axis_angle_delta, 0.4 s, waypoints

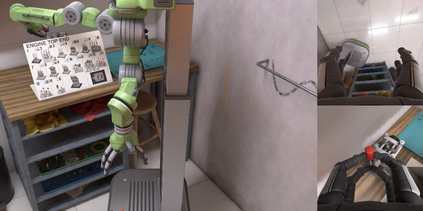R 611 -514 1031, -21 -69 -69, -96 29 0, 13, tips 18 -15 147, 18 14 146, -18 6 146, -18 -6 146. L 96 468 924, 0 0 -100, 93 37 0, 126, tips 18 74 147, 18 -74 147, -18 -74 147, -18 74 147. Base. Camera 22 1412 1782, -4 -84 -54, -100 3 2

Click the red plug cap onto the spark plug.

right position: -1.6 0.6 0.4; rotation: -0.98 0.19 0.05 2.4; gripper: 0.1; thumb: 0.0 0.7 -0.3; index: -0.1 -0.9 -0.3; middle: 0.0 -0.7 -0.3; ring: 0.0 0.7 -0.3
left position: 0.0 0.0 0.0
base: 0.0 0.0 -0.1
